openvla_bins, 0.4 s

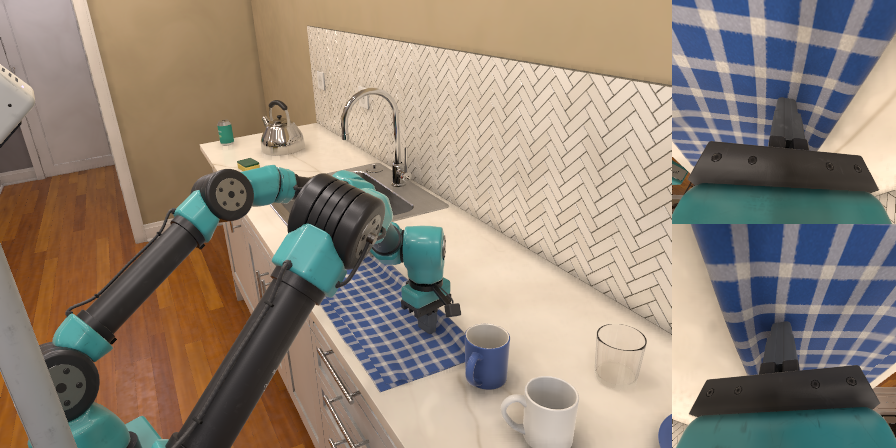R 196 217 1205, 9 91 41, -83 29 -47, 0. L 46 77 1541, 9 90 42, 93 -22 29, 0. Camera 1639, -9 -91 -42

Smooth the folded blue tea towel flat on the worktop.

106 100 96 128 130 129 61 111 89 110 128 127 128 0
